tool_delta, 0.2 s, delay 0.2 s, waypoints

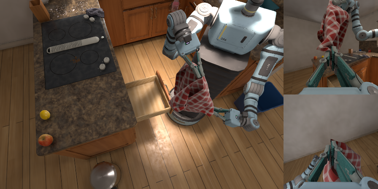R 222 498 335, 37 35 -86, -89 39 -22, 2. L 359 746 275, -93 -26 25, 26 0 97, 3. Camera 1970, 0 90 44, 100 0 0

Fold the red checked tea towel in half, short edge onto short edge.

R527487488500501500498 L531500508500499500497
